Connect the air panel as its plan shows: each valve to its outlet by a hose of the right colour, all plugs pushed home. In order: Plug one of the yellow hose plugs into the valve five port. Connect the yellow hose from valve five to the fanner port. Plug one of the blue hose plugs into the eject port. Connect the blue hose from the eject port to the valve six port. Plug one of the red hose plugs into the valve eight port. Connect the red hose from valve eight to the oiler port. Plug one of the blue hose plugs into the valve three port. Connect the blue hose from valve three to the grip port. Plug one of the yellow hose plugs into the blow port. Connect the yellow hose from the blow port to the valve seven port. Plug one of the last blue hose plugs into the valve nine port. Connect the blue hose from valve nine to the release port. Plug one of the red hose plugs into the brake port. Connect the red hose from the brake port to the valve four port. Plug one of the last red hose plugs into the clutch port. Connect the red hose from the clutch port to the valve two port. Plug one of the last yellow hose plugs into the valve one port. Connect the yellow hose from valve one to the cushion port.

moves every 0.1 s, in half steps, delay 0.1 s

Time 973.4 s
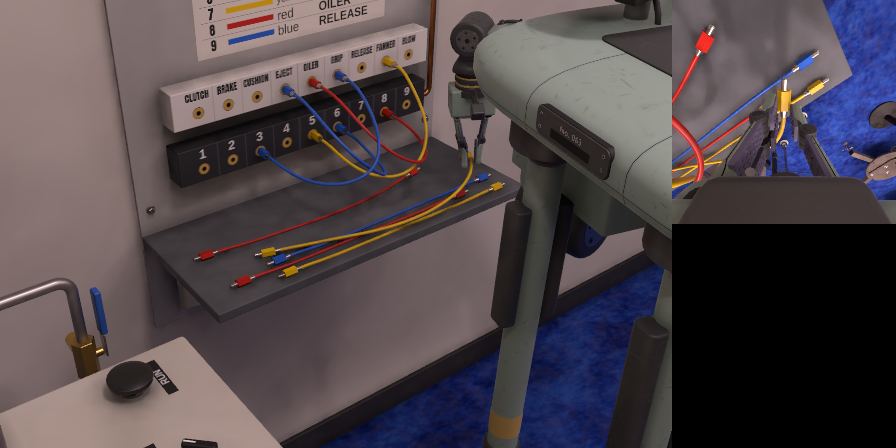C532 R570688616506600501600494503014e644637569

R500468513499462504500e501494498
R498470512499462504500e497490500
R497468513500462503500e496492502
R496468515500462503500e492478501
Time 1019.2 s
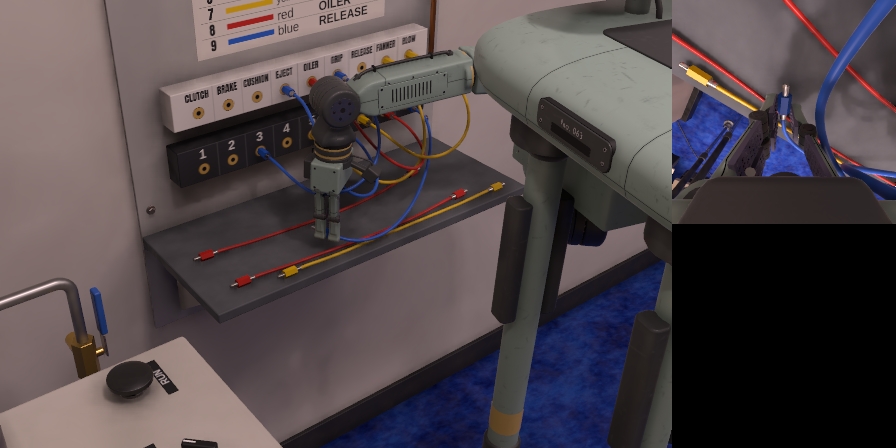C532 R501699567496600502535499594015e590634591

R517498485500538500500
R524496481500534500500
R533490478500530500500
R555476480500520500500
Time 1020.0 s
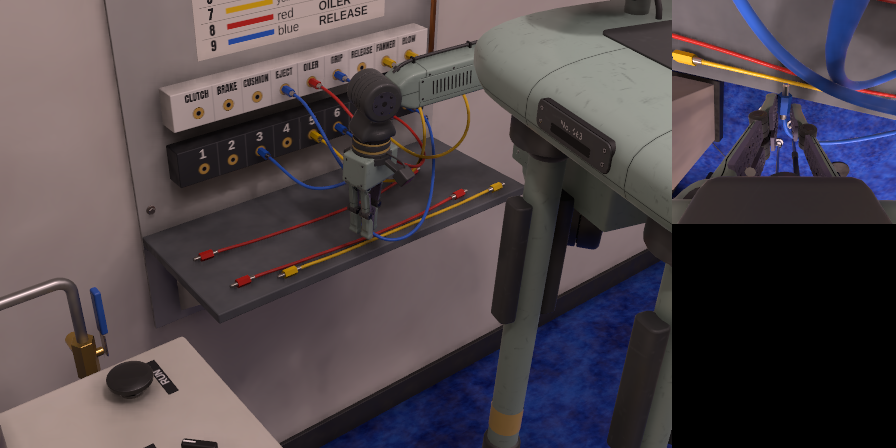C532 R520692561496600504567500574015e608626586

R595462539498508499500e611502449
R589462552498508499500
R585460564500508497500
R569454574500506497500
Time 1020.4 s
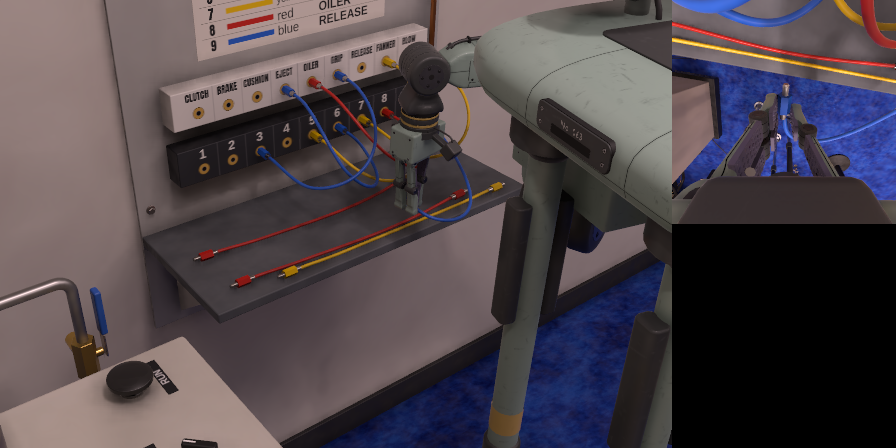C532 R539684568496600503571500570015e631627576

R552448581501506498500
R521442585501508498500e506482489
R496434584501508498500e475468508
R473432584501506498500e454462522
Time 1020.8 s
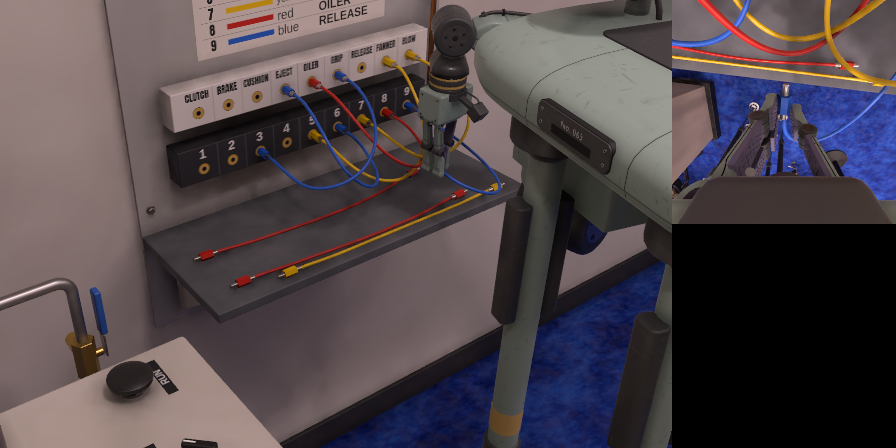C532 R550673584497600503575500566015e640627570

R461434582500506500500e444464527
R453438580500506500500
R447440581501504498500
R443446582501504498500
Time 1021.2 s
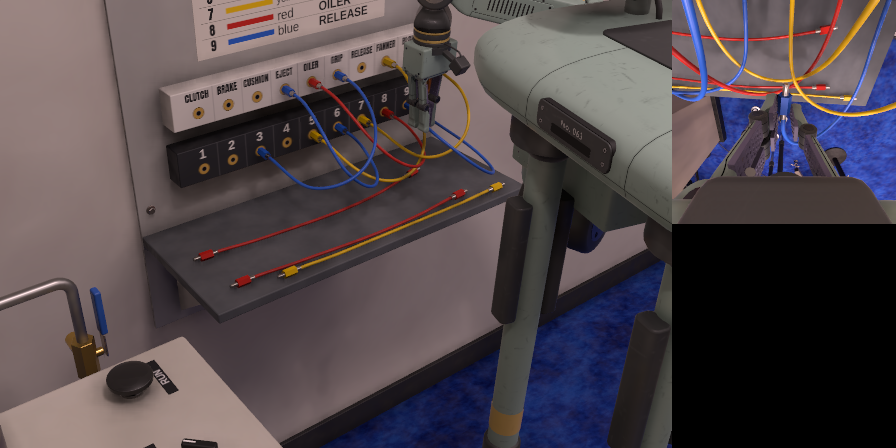C532 R543659601497600502578501562015e629620575

R441452581501506498500e416474527
R441466581e414478523
R443476580503504500500e415486521
R455490564e435498516
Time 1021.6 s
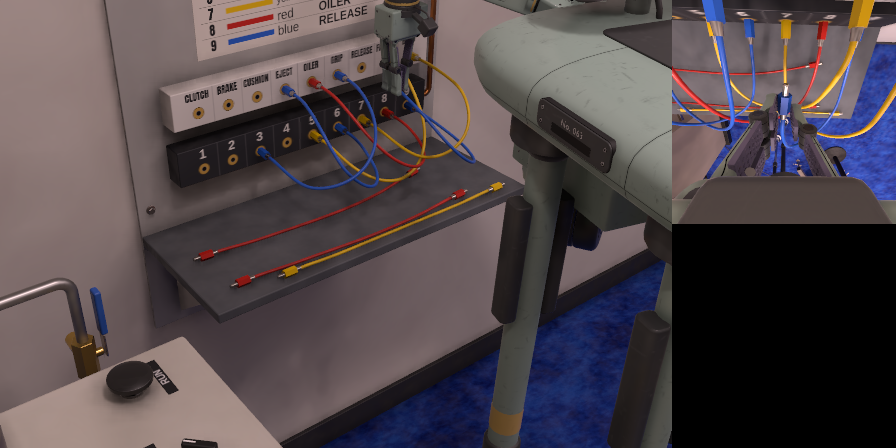C532 R532649618499600502580500560015e611615581

R469496544
R485500521
R494500508
hold
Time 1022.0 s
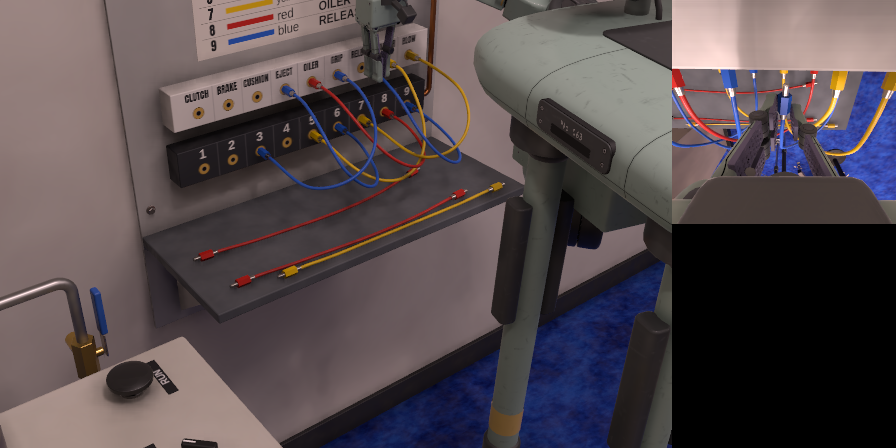C532 R525648627499600502581500559015e601615584

hold
R496504505500498500500
R492506509498494499500
R491508511500492497500
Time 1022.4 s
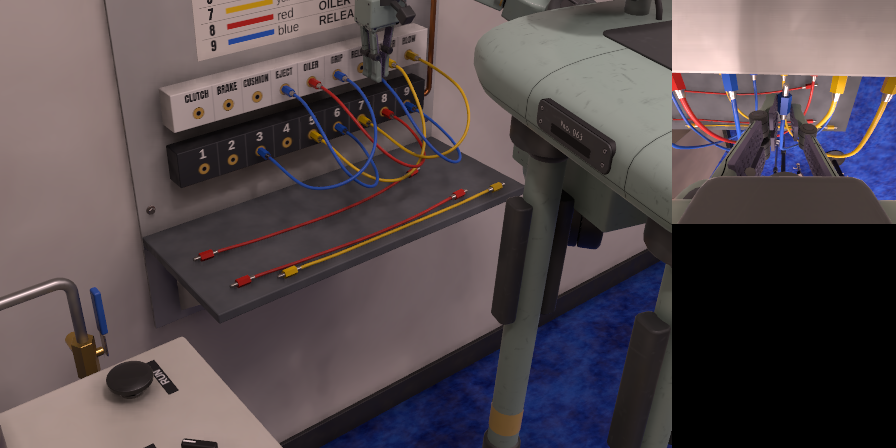C532 R524648628498600503580500560015e600615584

R493508512500492497500
R494504511
R495502509
R494500508
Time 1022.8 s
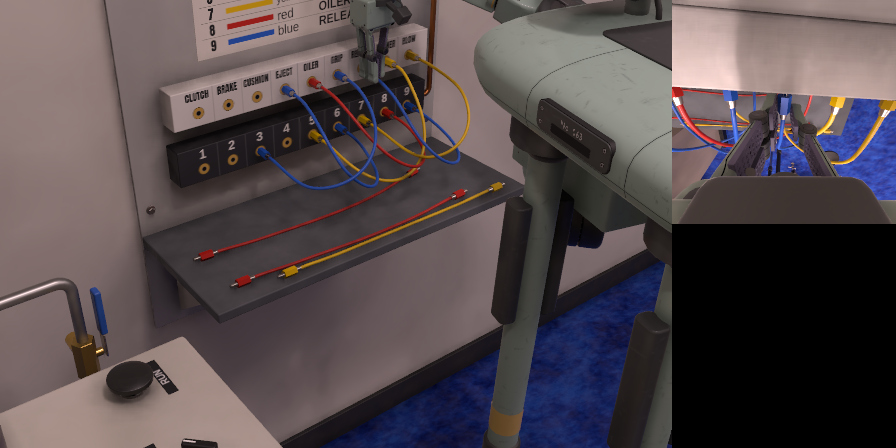C532 R523649630500600502578499563015e597616585

R495500506
R495496506
R495494506
R495490506
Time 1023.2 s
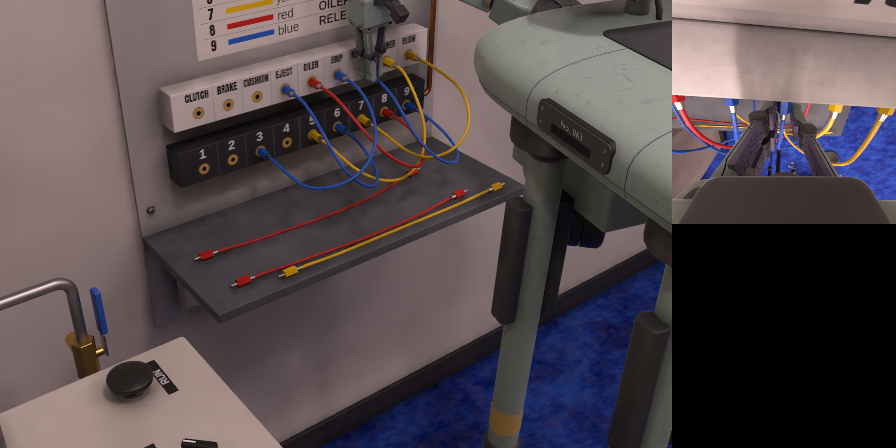C532 R522649631500600501577499563015e595616585

R494490508
R492490509
R491494511
R491496511
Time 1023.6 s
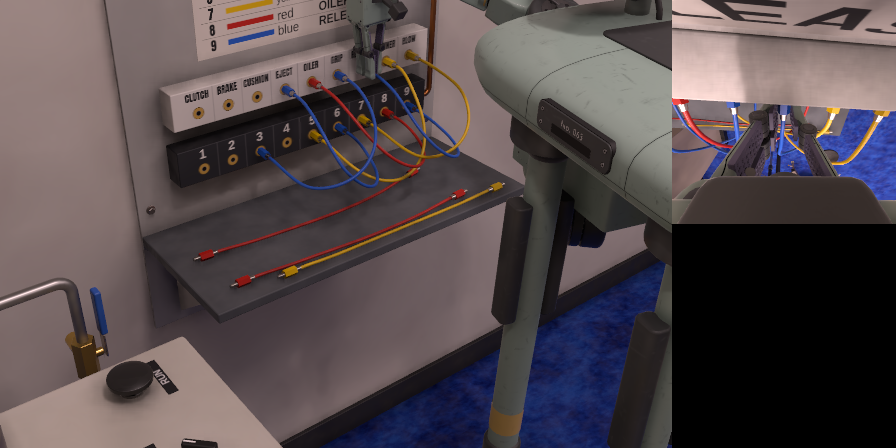C532 R521648632501600501578499563015e593616586

R489498514
R489500517
R486500517
hold
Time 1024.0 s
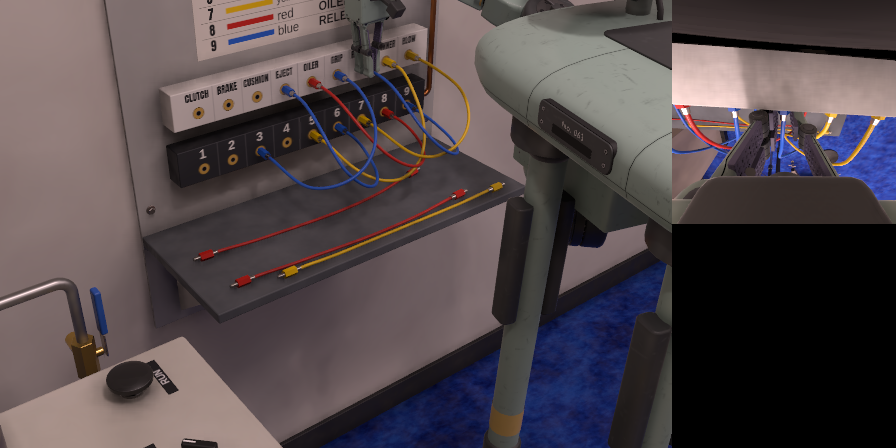C532 R521648634501600500577499563014e591616586

R491500511
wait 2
R496500505503500503516
R500500500
R503500497502500501500
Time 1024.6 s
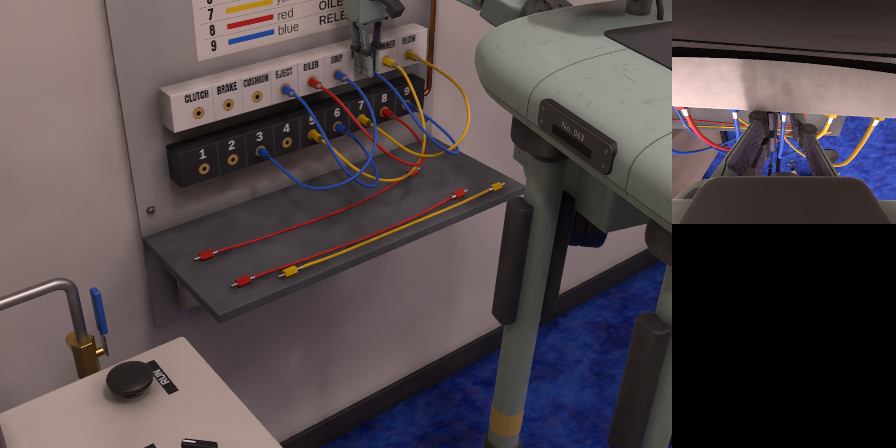C532 R520648634501600501578499563017e591616586

hold
hold
hold
hold
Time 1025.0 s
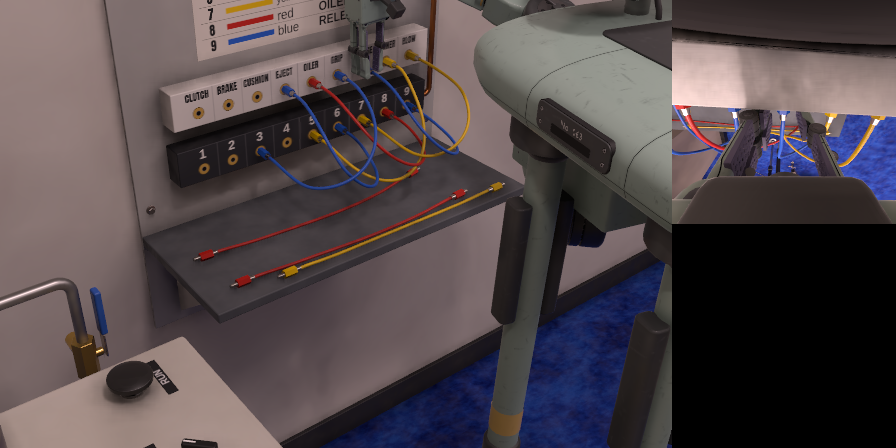C532 R521648634500600501578499563031e592616586

hold
R502484494e499486494
R506468487500498500500e502478491
R508456468500492500500e513476487
R507460447500486500500e523478488
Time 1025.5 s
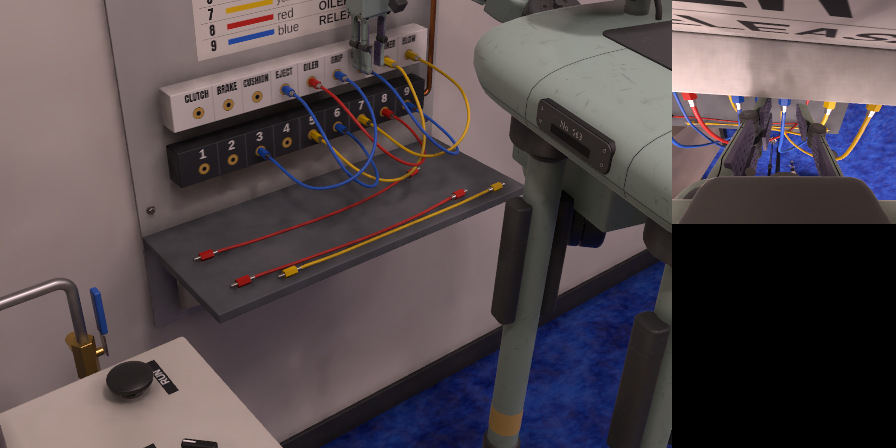C532 R522644631500600501577499564031e592614585

R492468424500476500500e523482488
R475478407500468500500e515486491
R460490400498466499500e501494496
R454498401497464500500e490496500
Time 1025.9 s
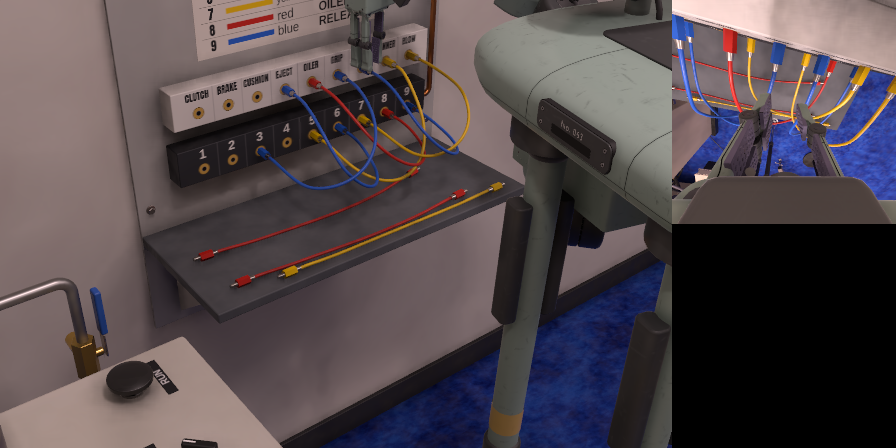C532 R519638615500600502564498577031e597610582

R449504404497464500500e483500502
R446508404499462502500e473502504
R445514406499464502500e467506506
R445520406499464502500e461508507
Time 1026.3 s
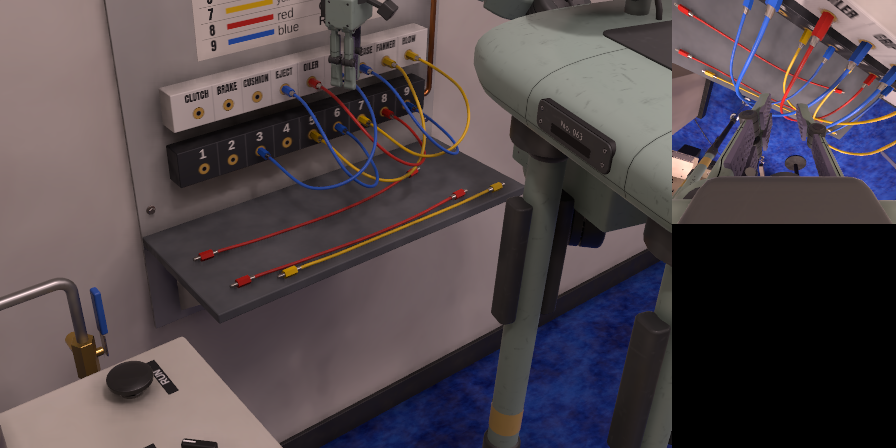C532 R508639595499600502542499591031e593609582

R444526410499464502500e457510509
R443532412497462500500e451514509
R443540415497462500500e447516508
R444548420499464502500e445518507
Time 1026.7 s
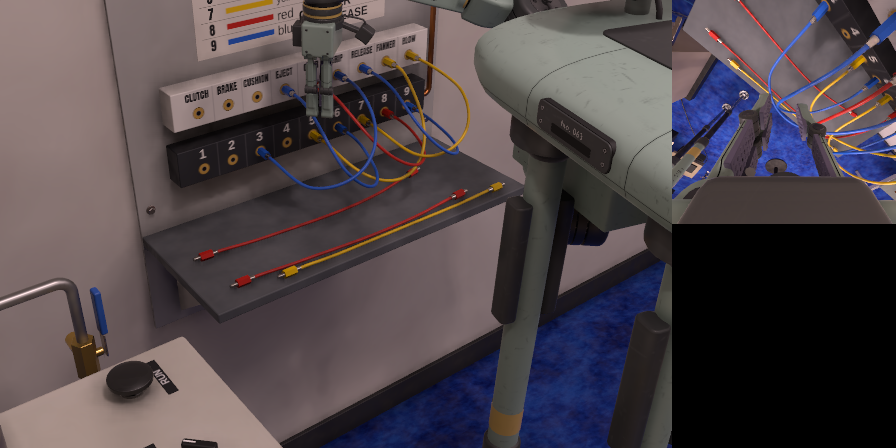C532 R497644577499600501517499599031e585611584

R444556423499464502500e442524507
R446560430499464502500e441530506
R447568436499464502500e442534504
R447572439499462502500e441536503
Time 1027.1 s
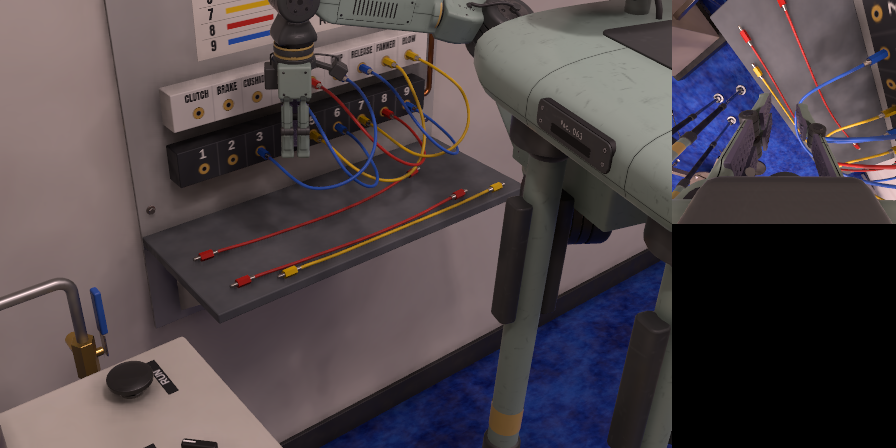C532 R485656561498600500491500600031e573616585

R449574443499464502500e442538502
R450580444499464502500e440544500
R454586449499464502500e444546498
R456586456499464502500e447546495
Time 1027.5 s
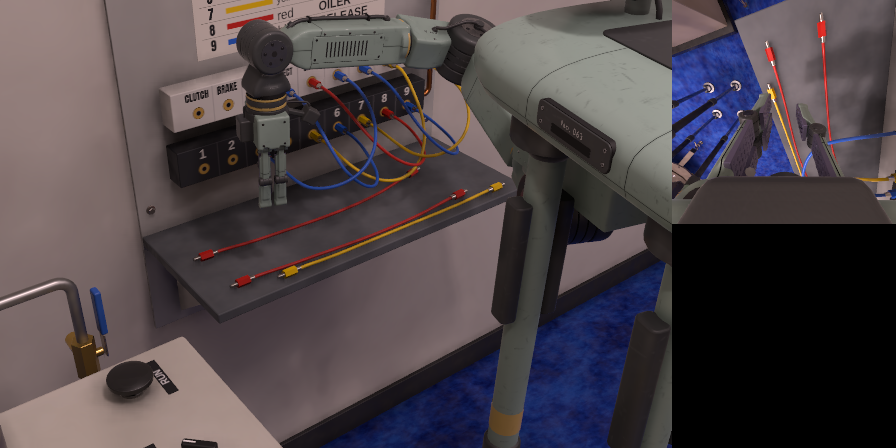C532 R475672549498600499465500594031e560624585

R462586461499466502500e453548495
R470580470500470503500e464546497
R481568482500478503500e482536500
R491546492499490502500
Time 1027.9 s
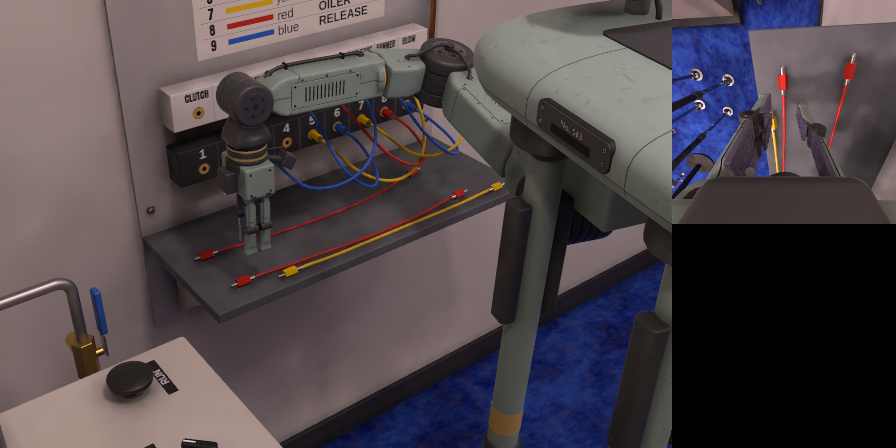C532 R467690542498600498444500583031e550633584

R498522499
hold
hold
hold
R500518500502498501489
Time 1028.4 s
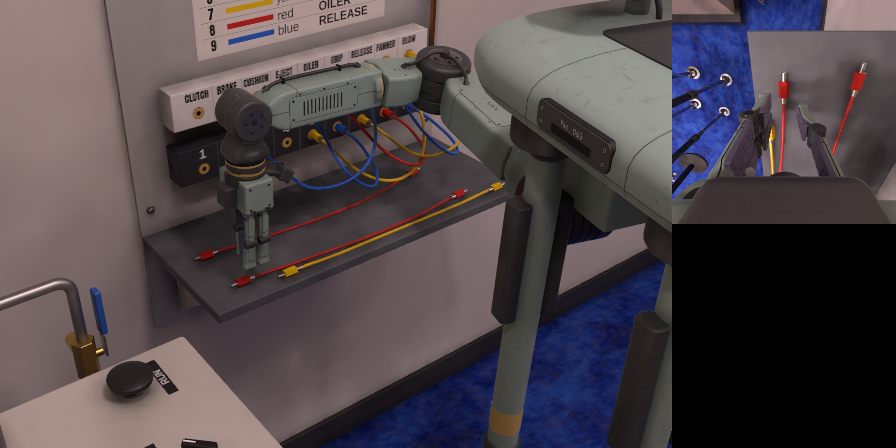C532 R467694541498600498442500582031e549637584

R498536499
R498546499500500500500
R498542499
R498534499
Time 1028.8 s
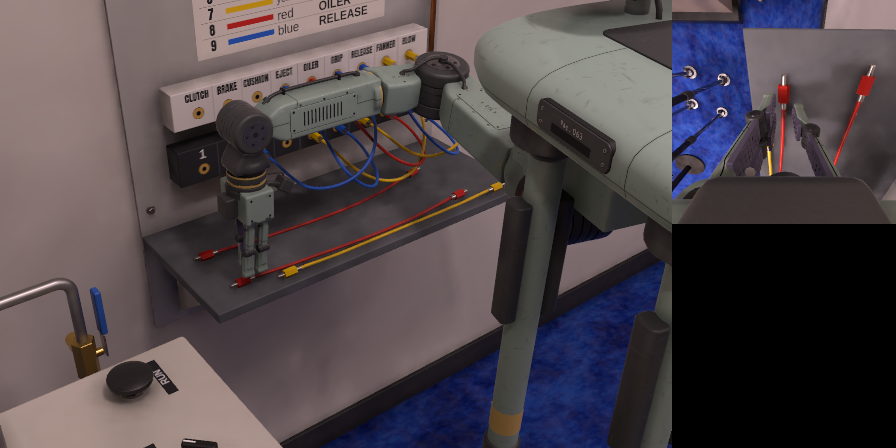C532 R467700541497600498442500581020e548640585

R500524500
R500512500
hold
hold
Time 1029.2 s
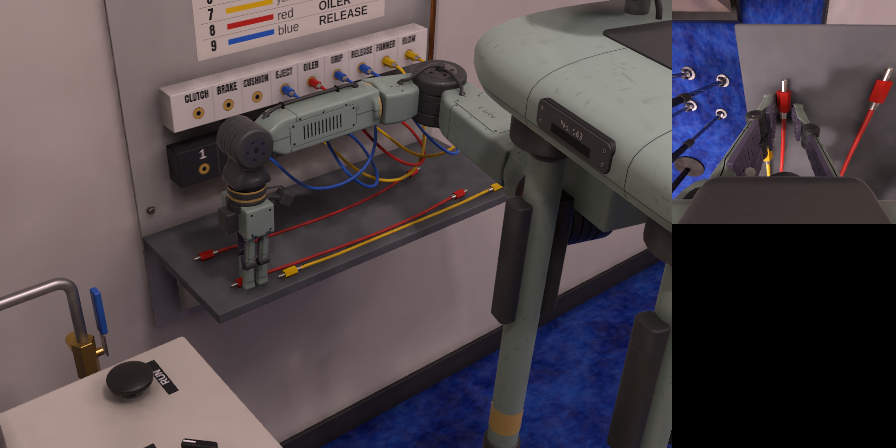C532 R467706541497600498442500581020e548643585

R500502500500500500480
hold
hold
hold
hold
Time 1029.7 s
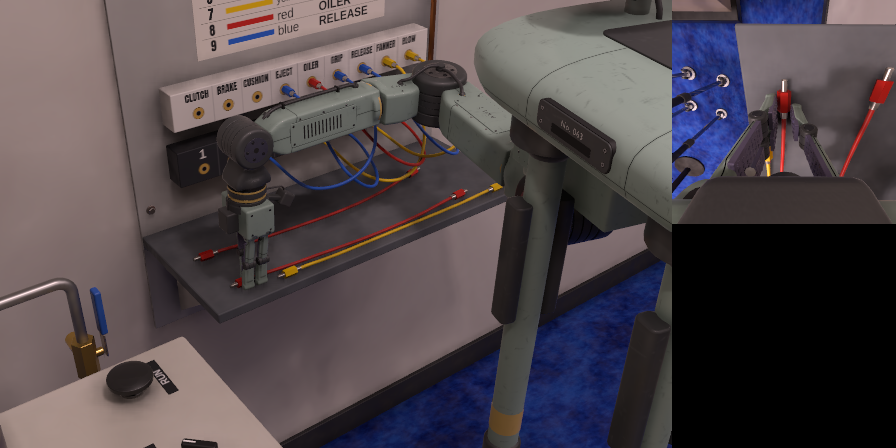C532 R467706541497600498442500581015e548643585

hold
hold
hold
hold
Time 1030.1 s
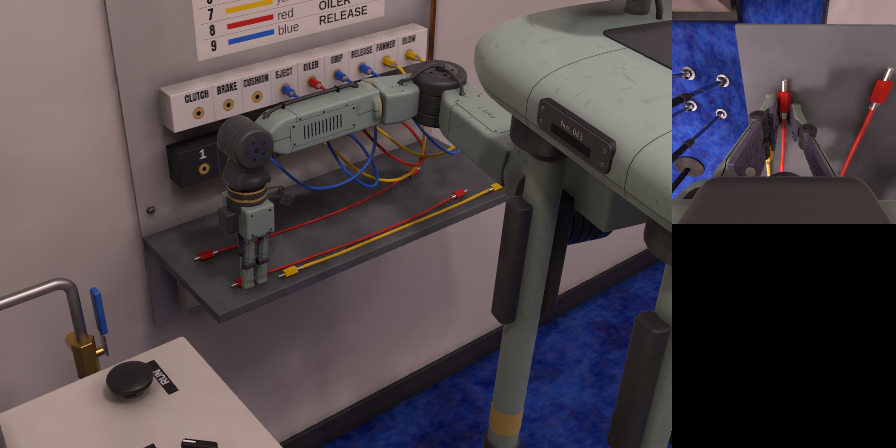C532 R467706541497600498442500581014e548643585

hold
R500482500500502500500e501482498
R500460503500504500500
R502438507500514500500
R504432511500526500500
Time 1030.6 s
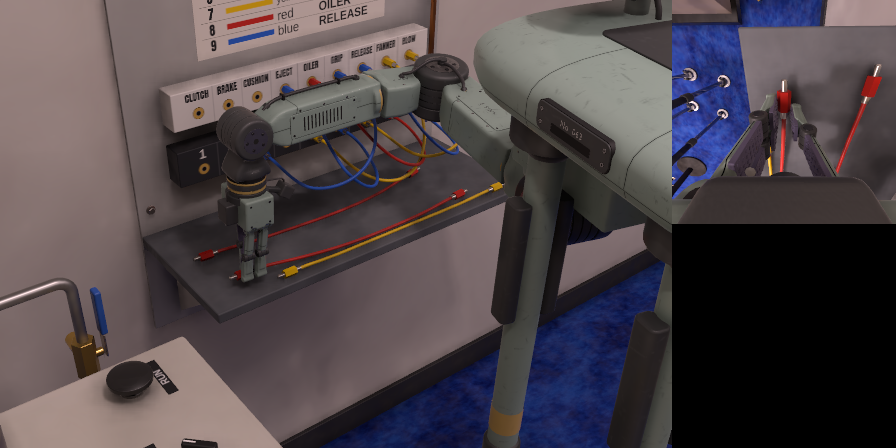C532 R467700541497600498444500583014e548640585

R505434517500536500500
R504442521500538500500e514462499
R504448527500540500500e517462498
R506448528500540500500
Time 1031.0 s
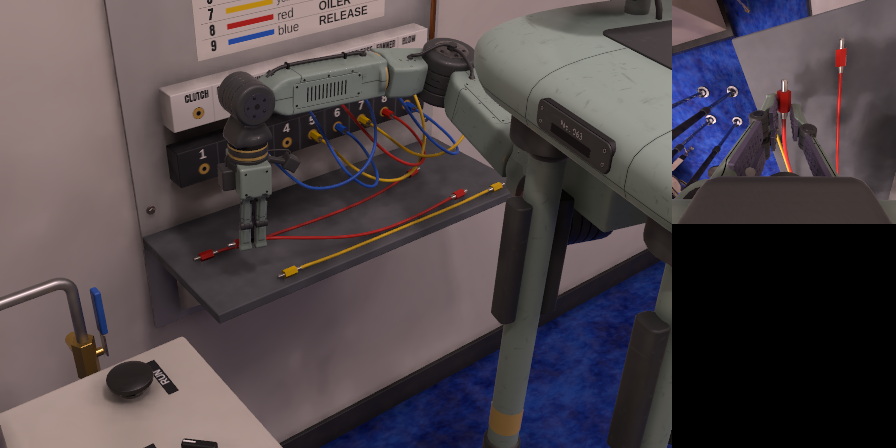C532 R468687545496600499466500594014e551633585

R506450531500540500500
R505452532500538500500
R505452532500538500500
R505454532500538500500e512468495
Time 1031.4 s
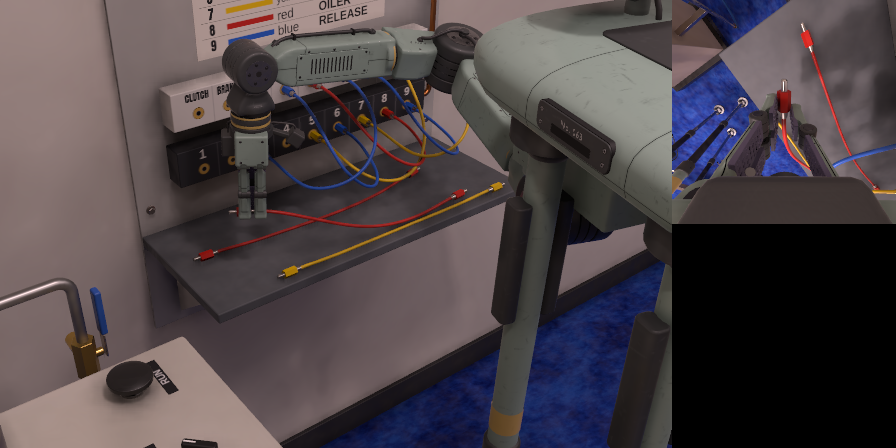C532 R469677552496600500494500600014e554627585

R503454534500540500500e514466493
R502454535500540500500e514468493
R504454537500538500500
R504454537500538500500
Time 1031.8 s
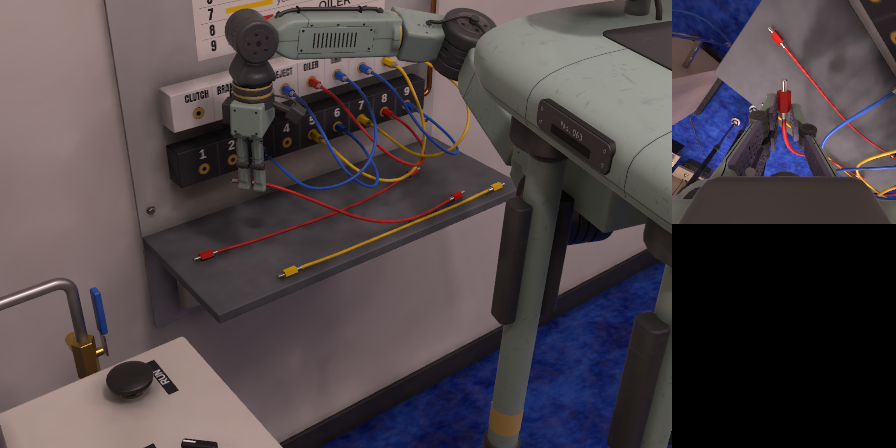C532 R469667559496600501523500597014e557621583

R502456538500540500500
R501458540501540498500
R500460538501538498500
R497460542502540501500e503470487
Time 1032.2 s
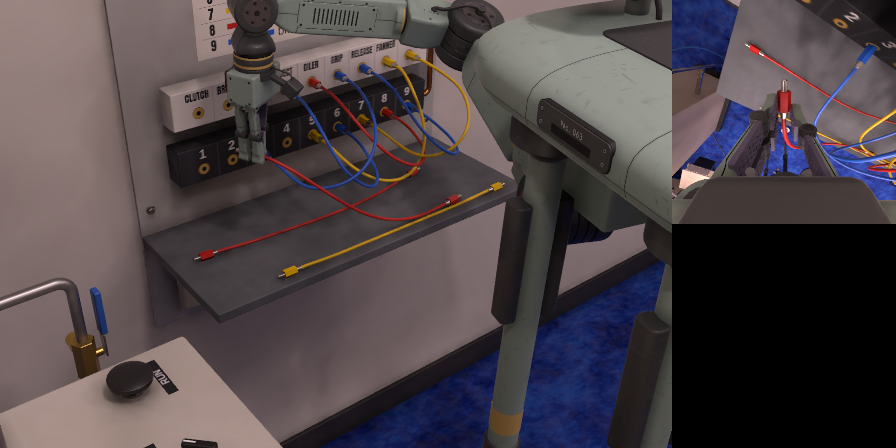C532 R470658567497600502549500587014e559616582

R495462545502540501500
R492466545500538500500
R483474546500534500500
R478484546502530501500
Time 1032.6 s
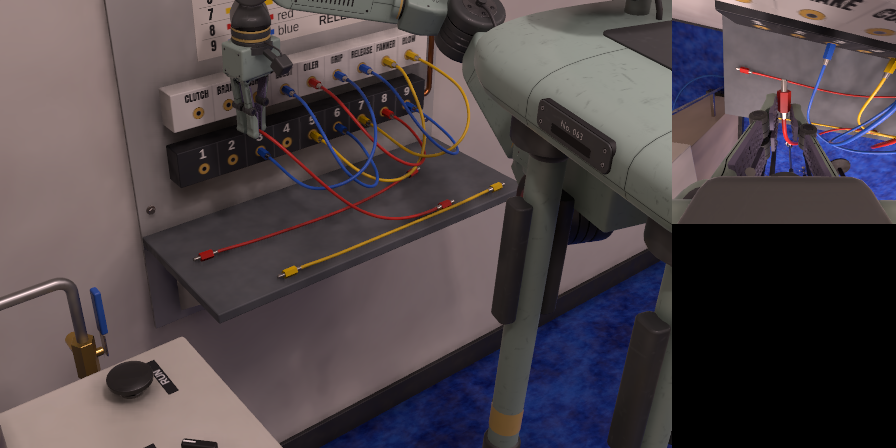C532 R469650576497600503571500570014e558611579

R477492541503522500500
R479496532502512501500
R485500519500506500500
R495500506
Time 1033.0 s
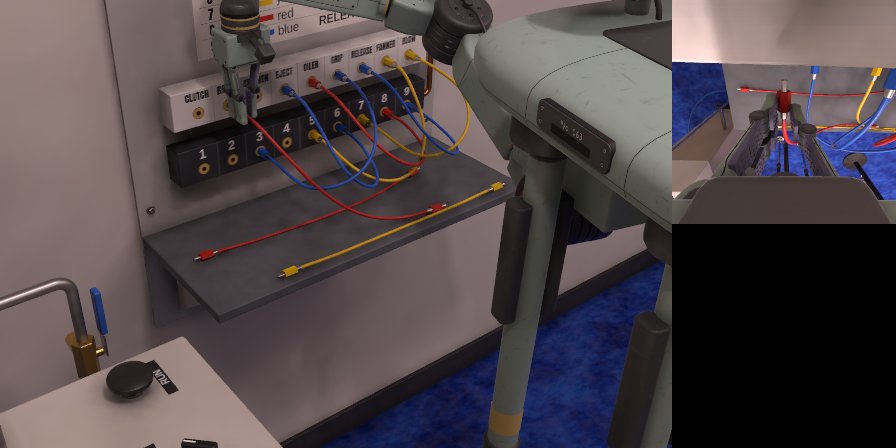C532 R464649584497600504580500559014e553611577

R500500500
hold
hold
R495500506e498494496
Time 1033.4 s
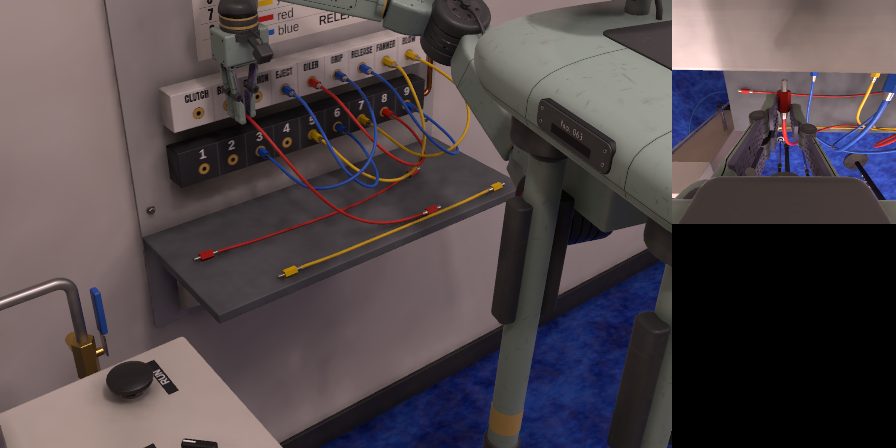C532 R464649584498600504581500559014e552611577

R493500512500502500500
R493500512
R492500509
R494500508
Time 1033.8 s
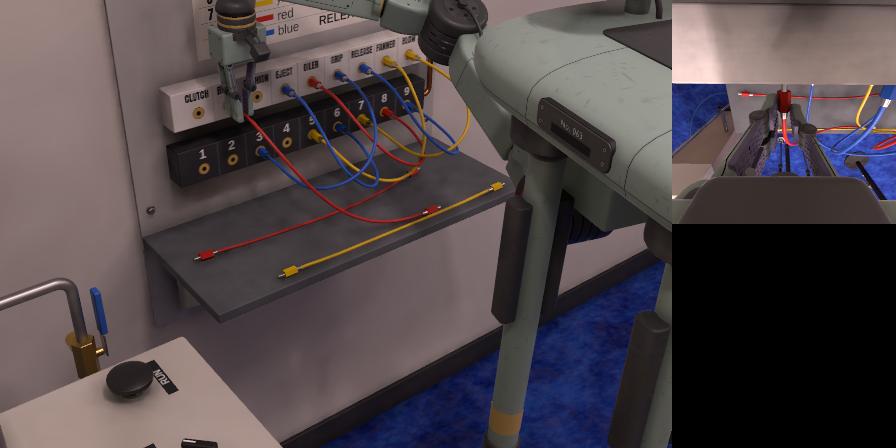C532 R463649586498600504581500558014e551611577

R495500506
R494500508
R494500511
R493500512
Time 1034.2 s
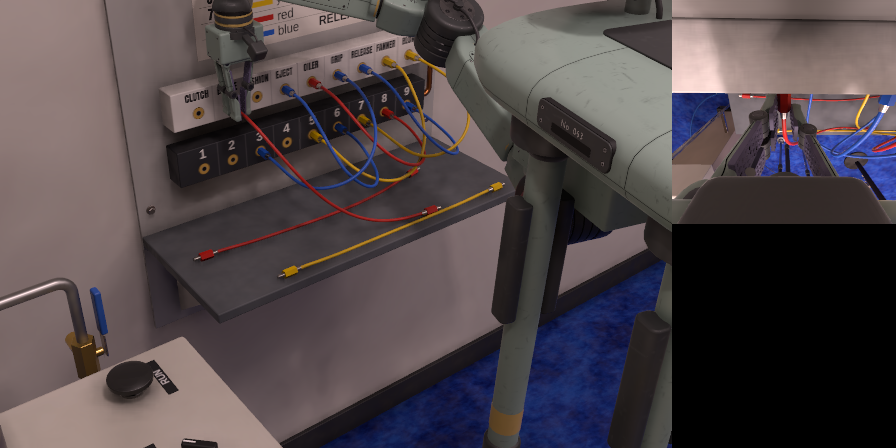C532 R461649587498600503581500559014e549612576

R491500514
R491500514
R490500515
R489500517
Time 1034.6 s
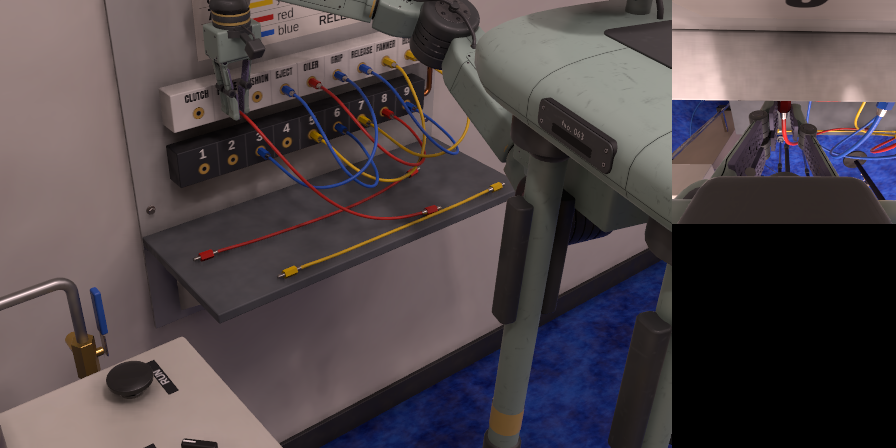C532 R461649588499600502581499559014e548612576

hold
R493500512
R494500511
hold
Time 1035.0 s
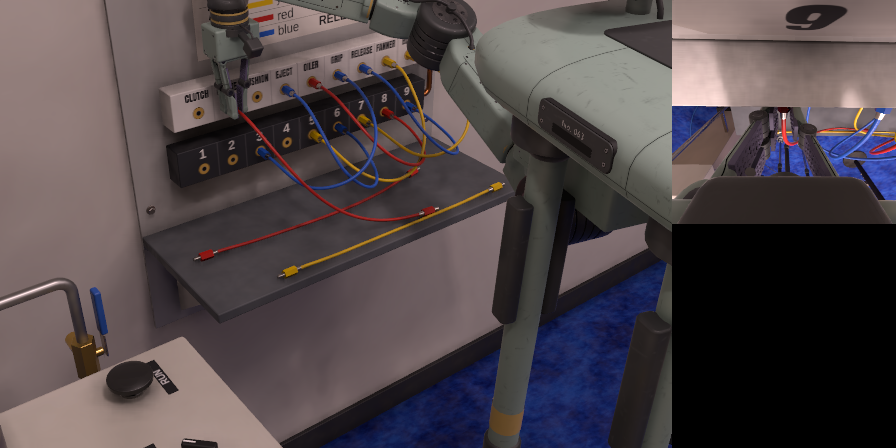C532 R460649589499600502581499559014e546613575

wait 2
R498500506503500503516
R500500500502500501500
R501500498
hold
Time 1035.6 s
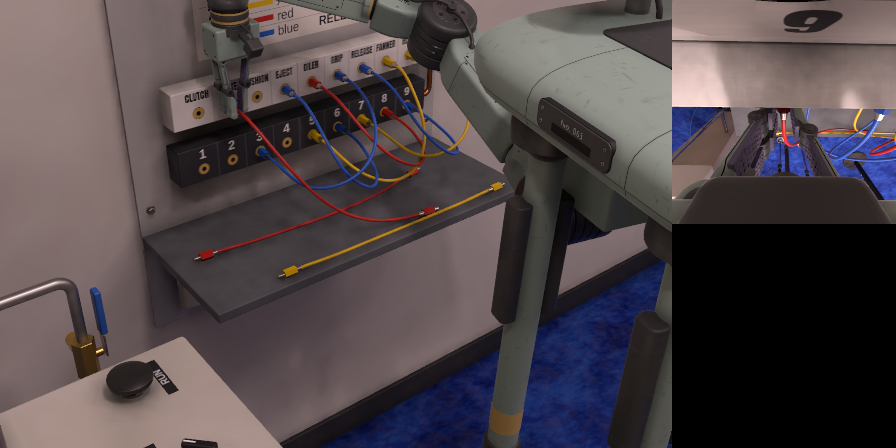C532 R460649589499600503581499559019e547613575

hold
hold
hold
hold
R504482495
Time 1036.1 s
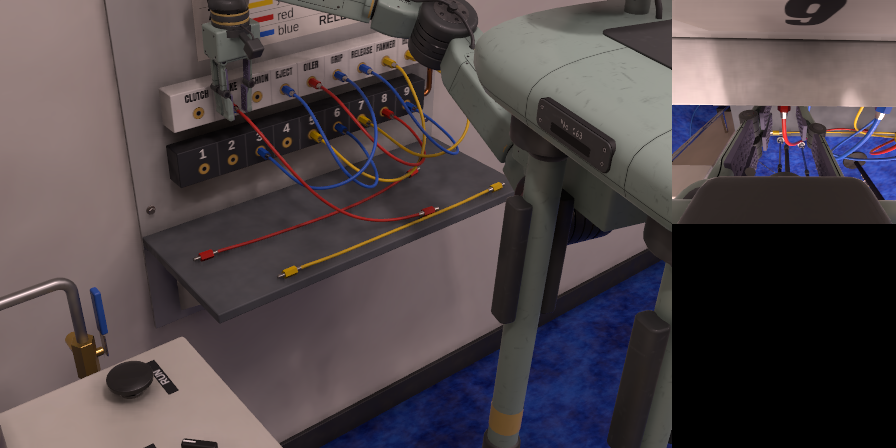C532 R460649589498600503581499559030e547612576

R511466486500502500500
R530458473500510500500e529470496
R550462461500520500500e553464502
R568474458499530502500e569480517
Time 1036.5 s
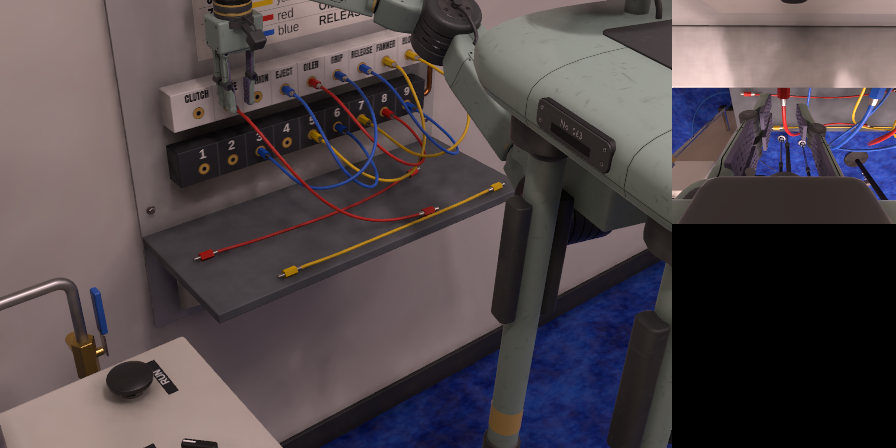C532 R463643586498600503582500557030e550609575

R580488459497536500500e578500528
R585504466497538500500
R587512470497540500500e583510524
R589516470497540500500e585520526
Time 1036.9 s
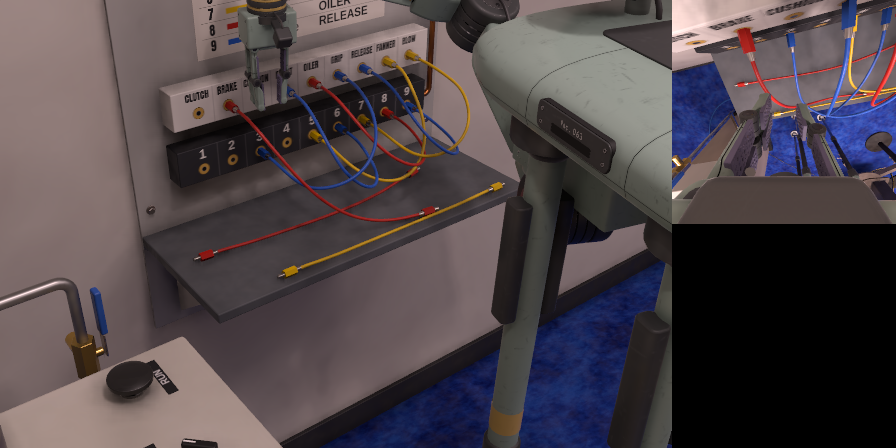C532 R478640578498600504593501536030e565607579

R590520473497540500500
R587526476497540500500
R586530477497540500500
R585534482497540500500
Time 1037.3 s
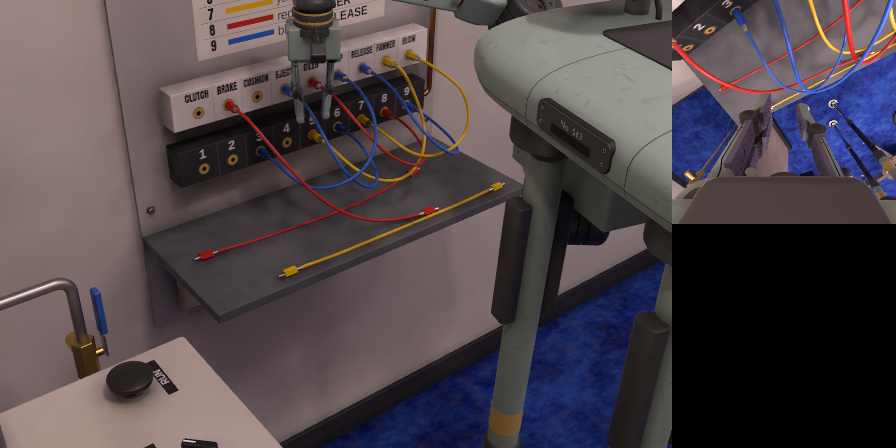C532 R496644572497600504600502508030e584609583

R584540483497540500500
R581548486497540500500e590508488
R579552489499540502500
R571558496499538502500
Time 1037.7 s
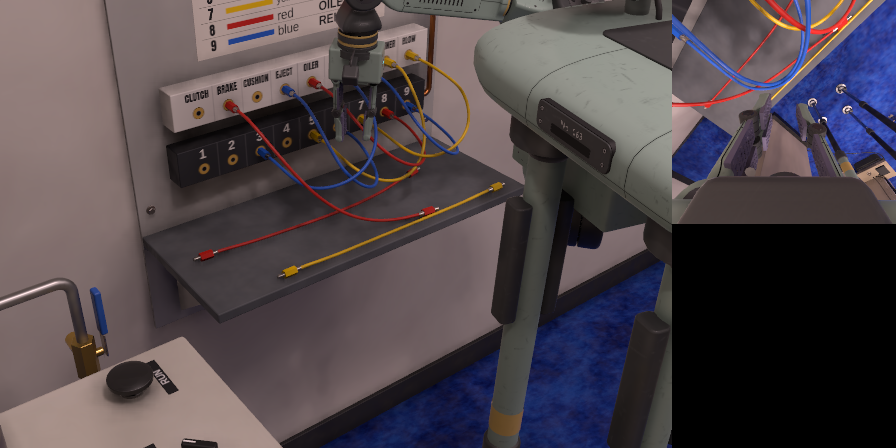C532 R514653568497600504598504479030e602611581

R567564500499538502500e568552502
R560572505499538502500e561560504
R555574509499540502500
R548578514500540500500
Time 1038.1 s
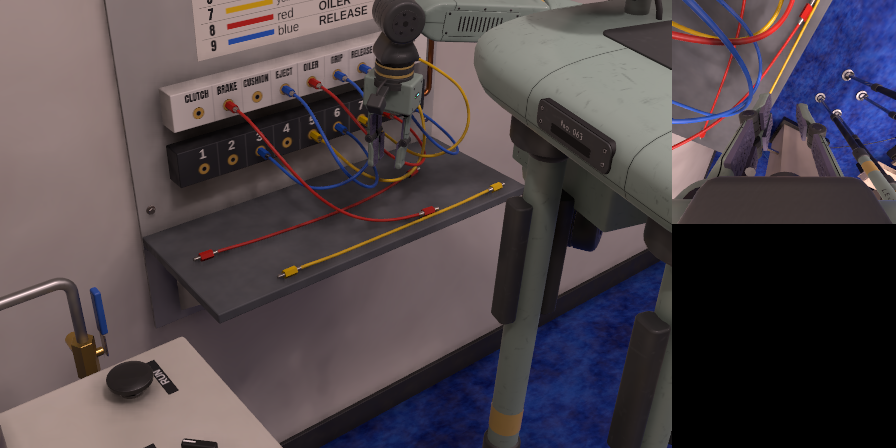C532 R527666568496600504588505454030e618619580

R544578518500538500500
R539582524500538500500
R536580529502538501500
R529576537502538501500
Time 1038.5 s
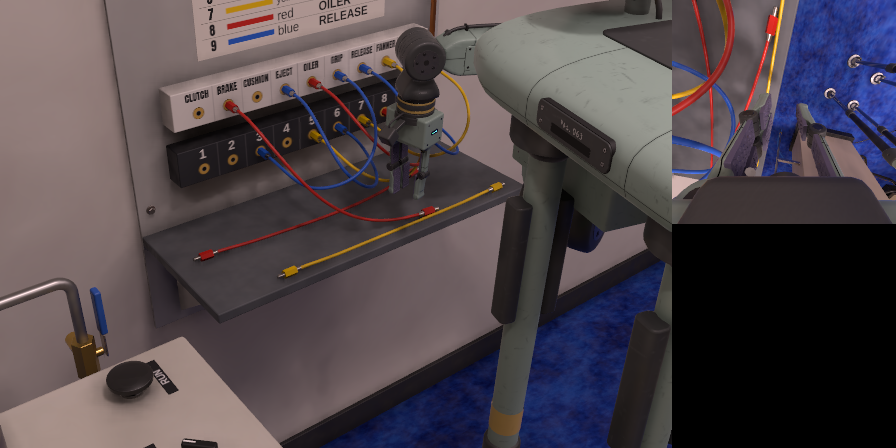C532 R537682572497600505572505431030e629626577

R529572547502536501500e530526488
R525556564502526501500e523522491
R522538575502516501500e519520492
R514518565e510514498
